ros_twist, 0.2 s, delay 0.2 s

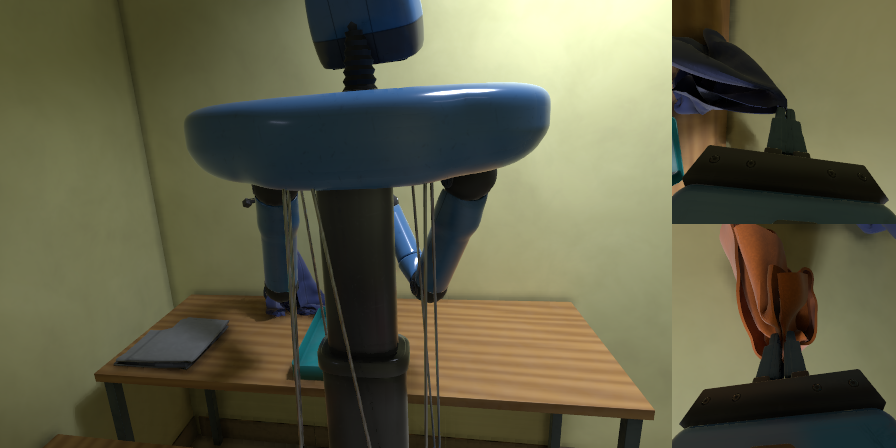R 645 55 338, 80 28 -54, -33 94 0, 9. L 578 391 407, 80 13 -58, 58 1 81, 1. Base. Camera -842 -113 746, 95 20 -25, 19 -98 -7

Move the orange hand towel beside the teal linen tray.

right_twist: {linear: {x: -0.004, y: 0.067, z: -0.122}, angular: {x: -0.04, y: 0.08, z: 0.09}}
right_gripper: {position: 0.004}
left_twist: {linear: {x: 0.000, y: 0.000, z: 0.000}, angular: {x: 0.00, y: 0.00, z: 0.00}}
left_gripper: {position: 0.000}
cmd_vel: {linear: {x: 0.000, y: 0.000}, angular: {z: 0.00}}
